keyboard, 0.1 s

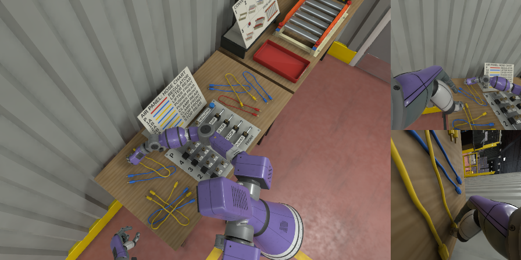R -416 1534 549, -65 69 32, -43 1 -90, 1, tips 16 35 123, 16 58 125, 6 44 68, -10 40 59. L -278 1179 106, 39 73 57, 82 0 -57, 13, tips 15 -27 124, 15 -66 126, 6 -43 74, -10 -40 66. Base. Camera 2370, -2 90 43, 100 2 0

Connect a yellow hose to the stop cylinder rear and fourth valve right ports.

R> d1 r8 j1 x1 thumb -1 -8 5 index -2 8 5 ring 0 0 -1
